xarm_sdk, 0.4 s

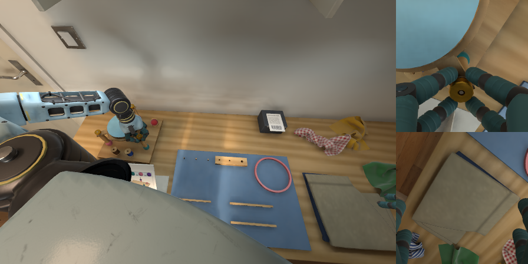R 378 -440 282, 0 0 -100, 50 87 0, 112, tips 19 -66 131, 19 66 131, -19 66 131, -19 -66 131. L 291 432 139, 0 -1 -100, 78 -63 0, 7, tips 19 11 131, 19 -12 131, -19 -12 131, -19 12 131. Base. Head 29 57. Camera 113 33 719, 47 26 -84, 48 -88 0
right.set_servo_cartesian([377.9, -439.6, 282.3, 179.7, 0.1, 150.2])
right.set_gripper_position(850)
right.move_thumb(18.6, -65.9, 131.1)
right.move_index(18.6, 65.7, 131.2)
right.move_middle(-18.6, 65.7, 131.2)
right.move_ring(-18.6, -65.7, 131.2)
left.set_servo_cartesian([291.5, 431.6, 139.5, 179.9, 0.4, 50.9])
left.set_gripper_position(53)
left.move_thumb(18.7, 11.1, 131.0)
left.move_index(18.6, -12.1, 131.0)
left.move_middle(-18.6, -12.4, 130.9)
left.move_ring(-18.6, 11.7, 131.3)
base.move(0.0, 0.0, 0.0)
head.move(28.6, 57.3)

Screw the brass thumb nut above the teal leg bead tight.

right.set_servo_cartesian([377.9, -439.4, 282.4, 179.8, 0.1, 150.2])
left.set_servo_cartesian([290.2, 431.7, 139.9, 179.8, 0.4, 50.9])
left.set_gripper_position(2)
left.move_thumb(18.7, 10.3, 131.3)
left.move_index(18.6, -4.6, 131.2)
left.move_middle(-18.6, -5.6, 131.4)
left.move_ring(-18.6, 4.3, 131.3)
base.move(0.0, -0.1, 0.0)
head.move(28.6, 57.2)
